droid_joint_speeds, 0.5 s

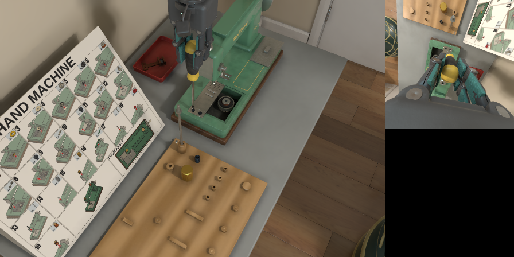R joints 117 10 61 62 124 83 -33, 910 27 244, 0 1 -100, 97 -23 0, 27. Torso joints 528. Base. Camera 727 605 840, 17 -54 -82, -96 -29 -1

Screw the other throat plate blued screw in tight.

[-0.10, 0.04, 0.20, 0.00, -0.19, 0.09, -1.78, 1.00, 0.000, 0.000, 0.000, 0.000]
